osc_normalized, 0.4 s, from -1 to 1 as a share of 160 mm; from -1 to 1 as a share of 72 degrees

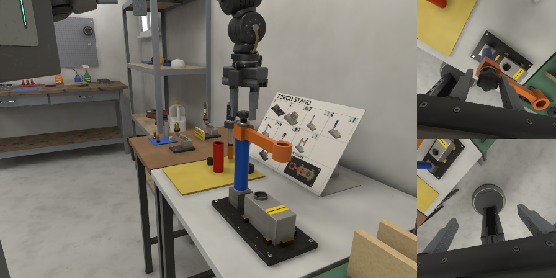R 383 -53 497, 0 0 -100, 0 -100 0, 110. L 562 262 272, 0 0 -100, 77 -63 0, 49. Camera 533 -470 432, -8 95 -30, 100 9 0

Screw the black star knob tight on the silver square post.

[0.000, 0.000, 0.000, 0.000, 0.000, 0.000, -1.00, 0.003, 0.002, 0.000, 0.000, 0.000, 0.594, 0.12]
